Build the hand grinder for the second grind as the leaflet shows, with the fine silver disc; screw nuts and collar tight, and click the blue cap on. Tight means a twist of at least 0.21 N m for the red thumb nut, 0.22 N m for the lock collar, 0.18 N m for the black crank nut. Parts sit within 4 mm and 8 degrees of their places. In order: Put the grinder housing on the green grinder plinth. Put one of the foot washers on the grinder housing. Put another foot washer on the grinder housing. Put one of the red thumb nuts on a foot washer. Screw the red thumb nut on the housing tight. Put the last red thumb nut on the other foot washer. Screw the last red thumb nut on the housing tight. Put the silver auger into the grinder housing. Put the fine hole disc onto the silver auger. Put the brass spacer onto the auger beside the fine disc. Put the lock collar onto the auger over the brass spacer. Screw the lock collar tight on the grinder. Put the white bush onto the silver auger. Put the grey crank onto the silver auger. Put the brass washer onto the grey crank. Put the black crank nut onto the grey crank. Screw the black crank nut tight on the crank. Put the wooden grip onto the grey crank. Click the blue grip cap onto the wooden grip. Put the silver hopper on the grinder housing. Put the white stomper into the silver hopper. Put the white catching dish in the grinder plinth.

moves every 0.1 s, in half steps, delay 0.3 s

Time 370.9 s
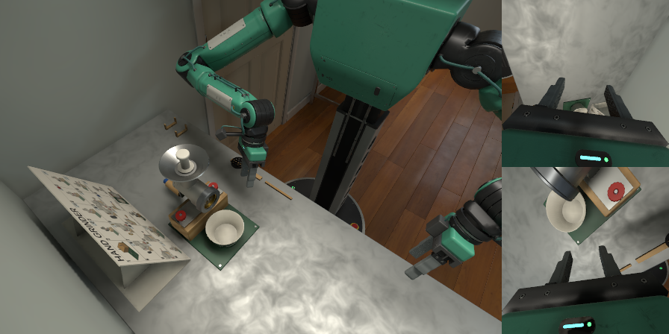C551 R502673377489595470460524588047e454638468 L592654305458589483445460427069e701633339

R462370500496424518500
R453376485492440515500
R443380470487466513500
R437390462485490509500
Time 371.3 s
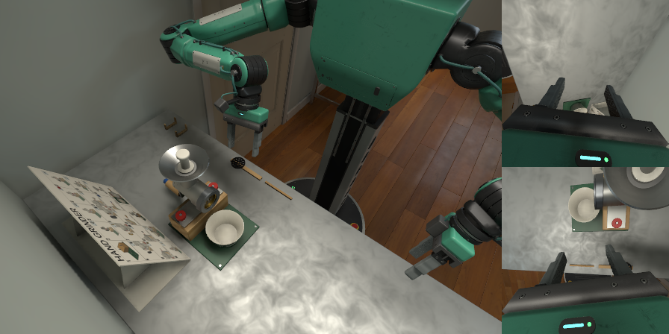C551 R496643382495594466408509538069e444614472 L592654305458589483445460427069e701633339

R443414462487504505500
R457444470492510503504
R475472484494508501500
hold
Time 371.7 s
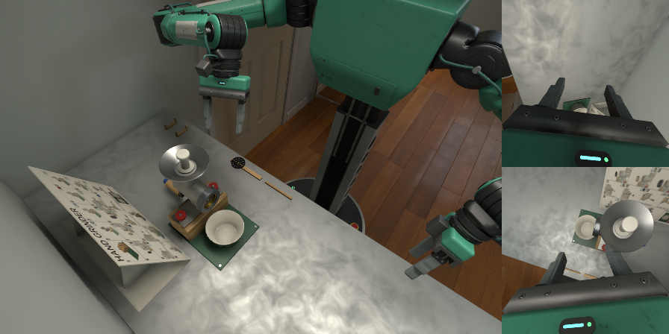C551 R484620375494590457403505524069e441603472 L592654305458589483445460427069e701633339

R498498502500500500497 L502498504
R500500504500500500500
hold
hold
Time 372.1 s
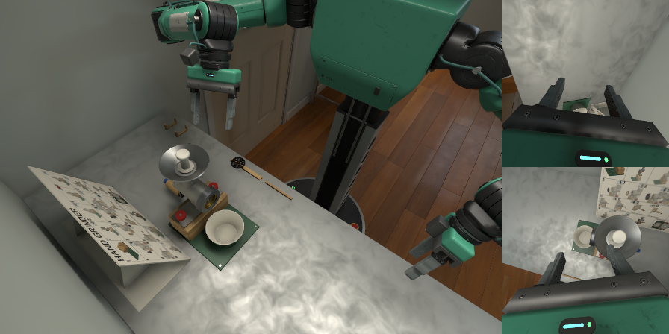C551 R481617372492589455404505527070e441602471 L592654305458589483445460427069e701633339

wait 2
R502498502
L502498502
hold
R502498504
hold
L502498502
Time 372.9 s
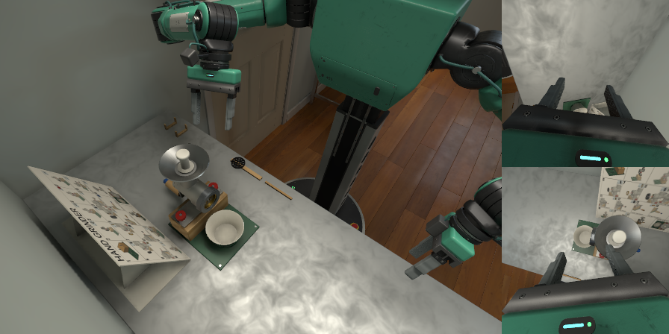C551 R481617372492589455404505527070e441602471 L592654305458589483445460427069e701633339

hold
hold
hold
hold
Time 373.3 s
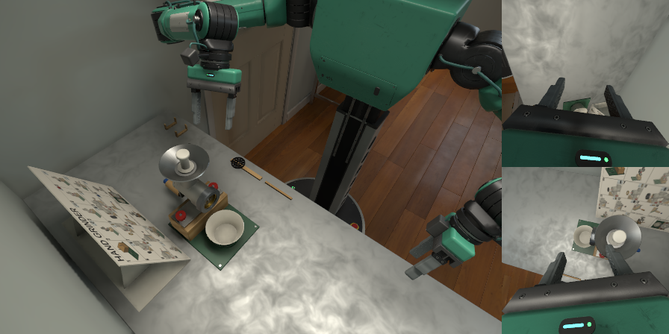C551 R481617372492589455404505527070e441602471 L592654305458589483445460427069e701633339

hold
hold
hold
hold
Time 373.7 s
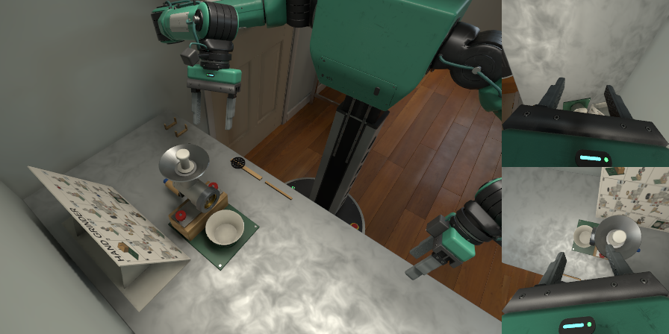C551 R481617372492589455404505527070e441602471 L592654305458589483445460427069e701633339

hold
hold
hold
hold
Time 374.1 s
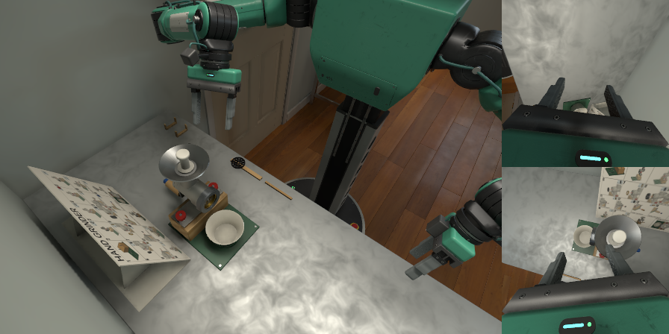C551 R481617372492589455404505527070e441602471 L592654305458589483445460427069e701633339

done
